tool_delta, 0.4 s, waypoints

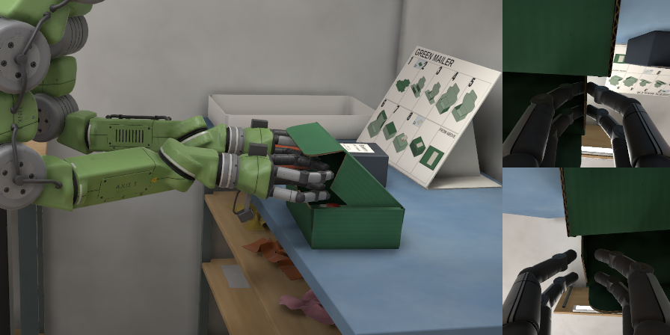R 142 409 1397, 99 9 11, -11 -4 99, 23, tips 18 -20 147, 18 20 146, -18 20 147, -18 -20 147. L 147 410 1619, 98 9 17, -18 4 98, 0, tips 18 5 145, 18 -7 145, -18 -7 146, -18 5 146. Base. Camera 531, 1 27 96, 100 -5 0

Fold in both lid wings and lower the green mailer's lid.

R491444493515523488501t500499500i500500500m500501500r500500500 L500500500500500500500t500472480i500541468m500541469r500458467 B500500500
